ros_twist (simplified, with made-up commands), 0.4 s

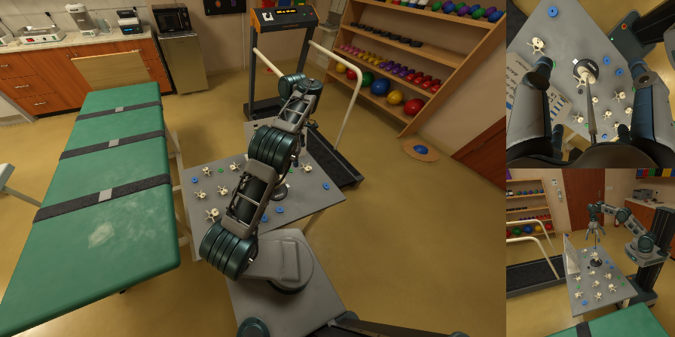R 437 -178 340, -9 0 -100, 0 100 0, 160, tips 0 -94 158, 93 0 157, 0 93 158, -93 0 158. Base. Head -22 52. Camera 10 135 855, 58 -23 -78, -37 -93 0

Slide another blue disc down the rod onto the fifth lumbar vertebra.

twist: {linear: {x: -0.001, y: -0.002, z: 0.081}, angular: {x: 0.00, y: 0.00, z: 0.00}}
gripper: {position: 0.142}
thumb: {thumb_x: 0.000, thumb_y: 0.035, thumb_z: -0.001}
index: {index_x: -0.039, index_y: 0.000, index_z: -0.001}
middle: {middle_x: 0.000, middle_y: -0.032, middle_z: -0.003}
ring: {ring_x: 0.035, ring_y: 0.000, ring_z: -0.002}
cmd_vel: {linear: {x: 0.000, y: 0.000}, angular: {z: 0.000}}
head: {pan: 0.00, tilt: 0.00}
